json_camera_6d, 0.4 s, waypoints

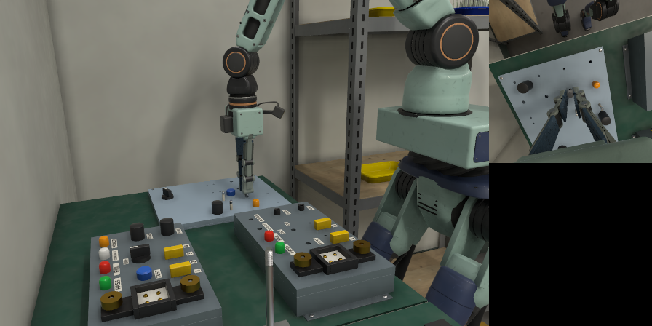R 3 48 965, 4 96 28, 33 25 -91, 14. Base. Camera 348, -3 -96 -28
{"arm": {"position": [0.003, 0.048, 0.965], "rotation": [0.944, -0.123, 0.305, 0.327, 0.249, -0.911], "gripper": 0.014}, "base": [0.000, 0.000, 0.000]}

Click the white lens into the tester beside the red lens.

{"arm": {"position": [0.004, 0.017, 0.920], "rotation": [0.944, -0.124, 0.305, 0.327, 0.250, -0.911], "gripper": 0.000}, "base": [0.000, 0.000, 0.000]}
